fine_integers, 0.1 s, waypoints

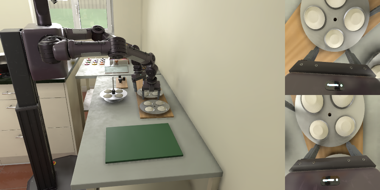R 639 -123 876, 7 17 -98, 94 -34 1, 91. L 631 48 877, 8 -16 -98, -91 -43 0, 90. Base. Camera 112 -1256 1474, 34 84 -42, 93 -37 1
63912,-12256,87619,-24861,-17392,-2302,9106,63091,4797,87695,25650,-16289,2321,8985,0,0,0

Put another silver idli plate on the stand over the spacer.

62967,-11884,91502,-24610,-17518,-2443,9021,62692,3880,91588,25493,-16356,2425,8910,-4,-20,-8
